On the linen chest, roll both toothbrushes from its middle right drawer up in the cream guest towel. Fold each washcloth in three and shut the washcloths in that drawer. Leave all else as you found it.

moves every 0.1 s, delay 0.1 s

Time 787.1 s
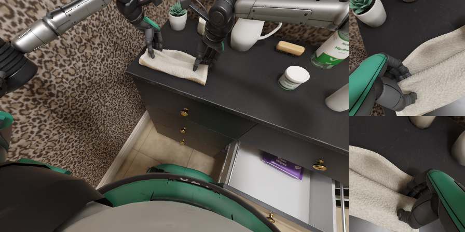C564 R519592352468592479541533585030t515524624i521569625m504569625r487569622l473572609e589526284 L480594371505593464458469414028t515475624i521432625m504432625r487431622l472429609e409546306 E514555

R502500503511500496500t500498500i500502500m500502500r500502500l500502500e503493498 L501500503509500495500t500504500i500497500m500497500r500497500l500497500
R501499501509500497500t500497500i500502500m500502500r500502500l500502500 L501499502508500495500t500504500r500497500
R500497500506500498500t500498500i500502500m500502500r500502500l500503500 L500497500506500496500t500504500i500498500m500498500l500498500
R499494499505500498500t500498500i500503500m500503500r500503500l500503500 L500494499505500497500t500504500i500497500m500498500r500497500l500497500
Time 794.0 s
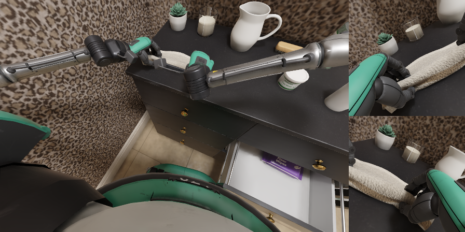C564 R512593347489590542536464586009t517539622i521562625m504563625r487562623l472561610e585525286 L481596363540590517454536419013t517464623i521438625m504434625r487434622l472439609e386545283 E514555

Lt499493498i500505499r501503499
Lt499494498i500504499m500504499
Ri500491497m500494498r501495498 Lr500502499
Lt499495499
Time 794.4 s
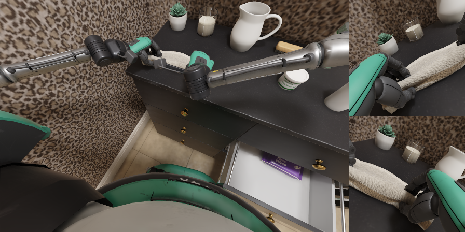C564 R512593347489590542536464586009t517539622i521562625m504563625r487561623l472561609e585525286 L481596363540590517454536419014t517465623i521437625m504434625r488434622l472439609e386545283 E514555

Lt499494499
Rl501499500 Lt499493498
Lt499492498i499505499m500505499
Lt499491497i499506498
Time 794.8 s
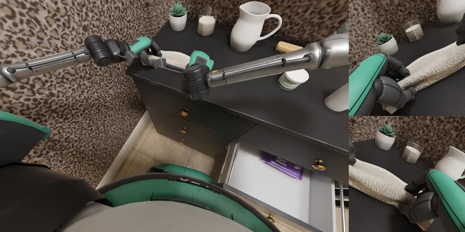C564 R512593347489590542536464586009t517538622i521562624m504563625r487560622l472561609e585525286 L481596363540590517454536419014t517465623i521437625m504434625r487434622l472439609e386545283 E514555

Rl500499500 Lt499490497
Rm500494498 Lt499491497
Lt499492498i500505499r501502500
Lt499493498
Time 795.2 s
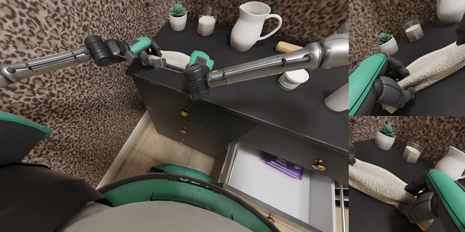C564 R512593347489590542536464586009t517538622i521562624m504563625r487560622l472560609e585525286 L481596363540590517454536419014t517465623i521438625m504434626r487434622l472439609e386545283 E514555

Lt499494498i500504499
Rr500497499 Lt499495499m500504499l500501500
hold
Lt499493498i500505499m500505499
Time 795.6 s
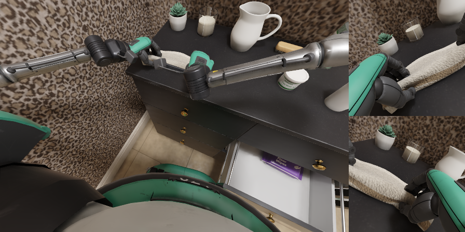C564 R512593347489590542536464586009t517538623i521562624m504562625r487560622l472560609e585525286 L481596363540590517454536419015t517465623i521437625m504434626r488434622l472439609e386545283 E514555

hold
Lt499491497i500506498
Lt499490497m501506498
Lt499489497i499507498r500503499
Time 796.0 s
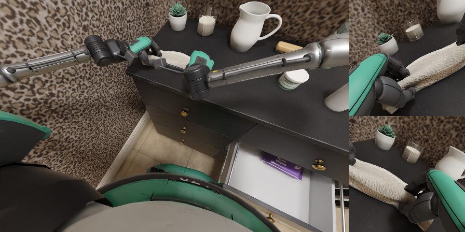C564 R512593347489590542536464586009t517538623i521562624m504562625r487560622l472560609e585525286 L481596363540590517454536419014t517465623i521437625m504434626r488434622l472440609e386545283 E514555

Lt499490497
hold
Lt499491497i500506498r500502499
hold
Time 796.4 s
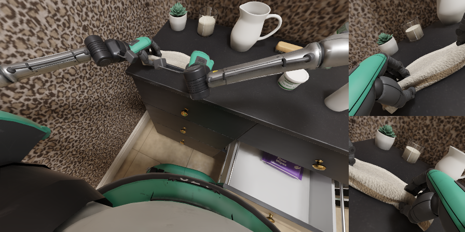C564 R512593347489590542536464586009t517538623i521562624m504562625r487560622l472560609e585525286 L481596363540590517454536419013t517465623i521438625m504435626r488434622l472440609e386545283 E514555

Lt499492498i500505499
Ri500491497 Lt499493498m500505498r500501500
Lt499494498i500504499
Lt499493498i500505499
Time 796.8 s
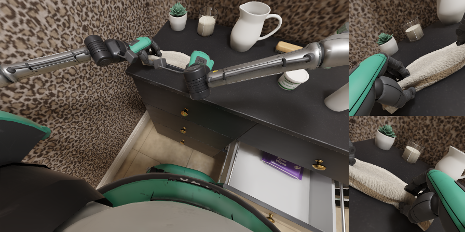C564 R512593347489590542536464586009t517538623i521562624m504562625r487560622l472560609e585525286 L481596363540590517454536419014t517465623i521438625m504435626r487434622l472440609e386545283 E514555

Lm500505499
Lt499492498r500502499
Li500506498
Lt499490497m500506498
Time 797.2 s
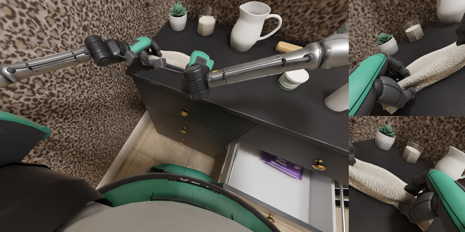C564 R512593347489590542536464586009t517538623i521562624m504562625r487560622l472560609e585525286 L481596363540590517454536419014t517465623i521437626m504434626r487434622l472440609e386545283 E514555

Lt499489497i499507498
Lt499491497i499506498
Lt499493498i499505499r500501500
Lt499494498m500505498
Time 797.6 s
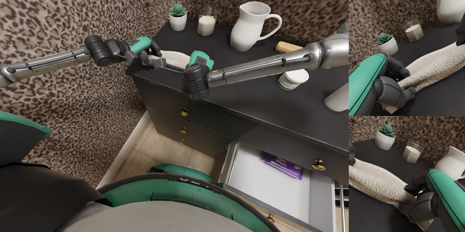C564 R512593347489590542536464586008t517538623i521561624m504562625r487560622l472560609e585525286 L481596363540590517454536419013t517464623i521438625m504435626r487434621l472440609e386545283 E514555

Li500504499m500505499
hold
Li500505498
Lt499492498i500506498
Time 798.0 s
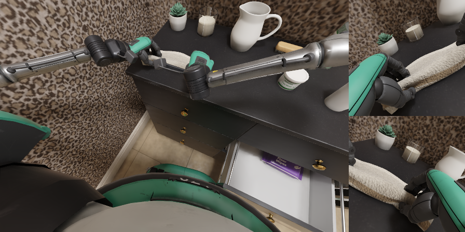C564 R512593347489590542536464586009t517538623i521562624m504562625r487560622l472560609e585525286 L481596363540590517454536419014t517465623i521437626m504434626r487434622l472440609e386545283 E514555

R500503501498500501500 L499505501498500501500t499491497m500506498
R501502501496501502500 L500504502496499502500t499490497i500506498r500502499
R501501502494501503500e502496499 L500503503494498503500t499489497i499507498
R501500503493502504500 L500503503492498504500
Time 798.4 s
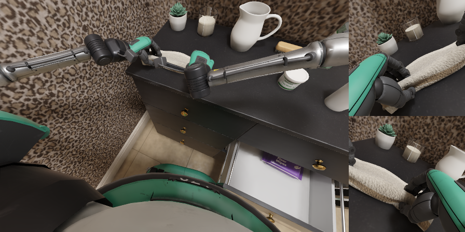C564 R512593347488591540537467587008t517538623i522561624m504562625r487560622l472560609e586524286 L481596363539591516454534418013t517464623i521438625m504435626r487434622l472440609e387545283 E514555

R500499503491502505500 L500502502490498505500
R500498503490502505500l500499500 L500501502489498505500r500501500l500501500
R500498502489502506500t500515494 L501500502488498505500t500488496i500507498m500507498
R501497503489502506500 L501500502488498505500t500487496i500508498
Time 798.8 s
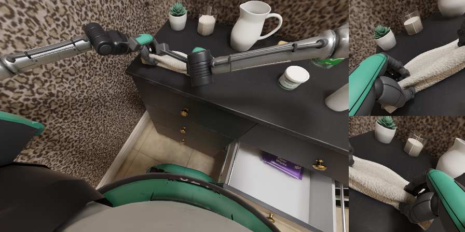C564 R512592347483594529540480589008t517538623i521561624m504562625r487560622l472560609e587523285 L481595363534594506455521413013t516464624i521439625m504435626r487434621l472440609e388544286 E514555

R501497503489502506500 L500500502488498506500t500486495
R501497503490502506500 L501500502488498506500t501486495i500508498m501507498r501502499l501501500
R501498503490502506500e503496498 L501501502488498506500t501486494i500509497m501507497
R501498503490501505500 L501501502488499505500t501485494m500508498
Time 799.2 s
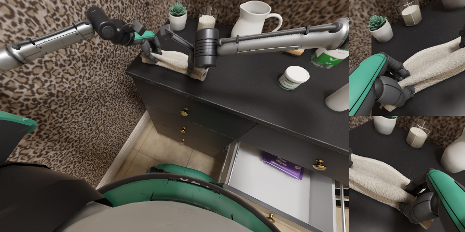C564 R512592347476596515543497590007t516538623i521560624m504561625r487560622l472561609e589523284 L482594363527596491456504410008t516461623i521440625m504436626r487434621l472441609e393545291 E514555

R501498503489501505500 L500501501488500506500t501485494i499509497m500507498r500501500e513498515
R501498502489501505500i499491498m500495499 L500501501488500506500
R502498502489500506500 L501501501489500506500t501485494i499509497l500501500
R502498503489500506500l500498500 L501500501489500506500m500506498r500501500
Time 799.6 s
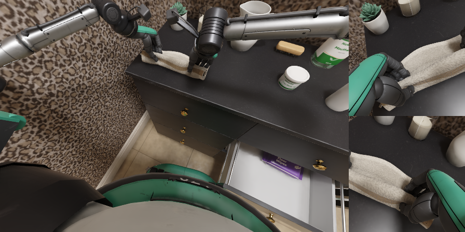C564 R513591348469595500543514589007t516538623i521560624m504560624r487560622l472561609e590522283 L482593364519595476457487411006t516461623i521441625m504439625r488435621l473442609e398545297 E514555

R501499503489501505500t501516494i499491497m500495498r501497499l500497500 L501500501488500506500
R501499502489501505500 L501500502488500505500
R501499502490500505500i500491497 L501500502489500505500t500489496i500507498m500504499
R502499503490500505500t502517494 L501500502489500505500t500493498i500505499m500503499
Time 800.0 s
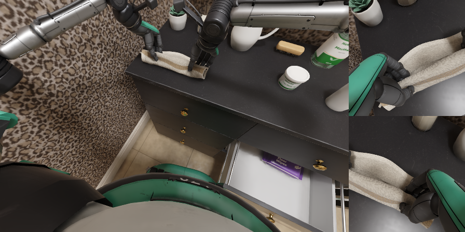C564 R513590348462591485542532585006t516538623i520559625m504559625r488560622l471560610e590524283 L482593364512591461458469414005t516460623i521441625m504440625r488436621l473442609e404545303 E514555

R502500503489501505500 L501500502489500506500t500496499i500504499m500502499
R501500502489501505500 L501500502489499506500t500495499l500501500
R501500502490501505500i499491497l501498499 L501500502489499505500t500494498
R502500502489502505500m501495498 L502500502489499505500
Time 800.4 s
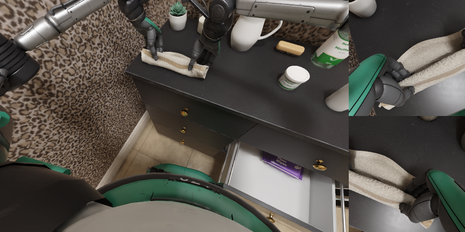C564 R513590348455585471539547579006t516538623i521559625m504559625r488559622l471559610e589527284 L482593364505585447462453420006t516462623i521441625m504440625r488437621l473443609e412545308 E514555

R502500503489502505500 L502500502489499505500
R501500503489501505500l501498500 L501500501489499506500
R501500503490501505500t502518493 L501500502489499506500
R501500502490502505500i500491497 L501501502490499505500
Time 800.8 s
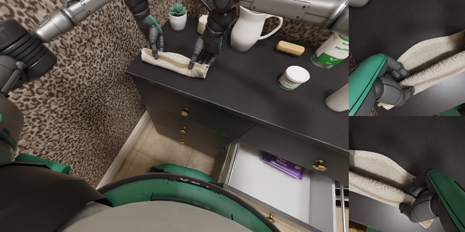C564 R513589349449576459536562570006t516537623i521559625m504558624r488559622l472559609e586531285 L483592365500576435467438429006t516462623i521441625m504440625r488437621l473443609e421544312 E514555

R501501502490502505500 L501501502491499505500
R501501502491501504500e489502504 L501501501491499504500m500502500
R501500502493501503500 L501500501493499503500
R501499501495501502500 L501499500495500502500
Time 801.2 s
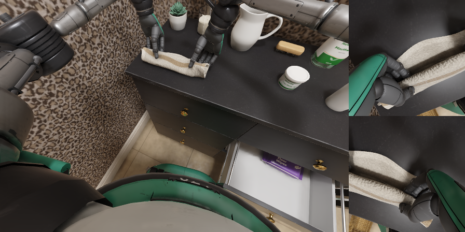C564 R514589350443565450532574560006t516537623i521558625m504558624r488559622l472559610e582533287 L483592365497566425473427438006t516462623i521441625m504440625r488437620l473443609e431543316 E514555

hold
L500500499499500501500
L500500500
hold
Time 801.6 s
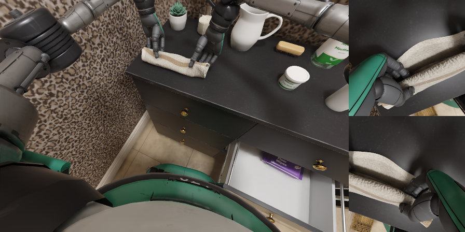C564 R514589350441562448531577556006t516537623i521558625m504558624r488559622l472559610e580534287 L483592365495562422475423441006t516462623i521441625m504441625r488437620l473443609e435542317 E514555

R500500500
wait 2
R500498499500499499500t502517493i499492497r500498499 L499498499501501500500t500495498
R501496499501499498500t501508497i499497499m500500499r500501500l500502500 L498496499502501500500t500500499i500500499m500499500r499498501l499496500
Rt500497500i500504500m500505500r500505500l501506500 L498497500502501500500t499507501i500495500m500495500r499497501l500493500
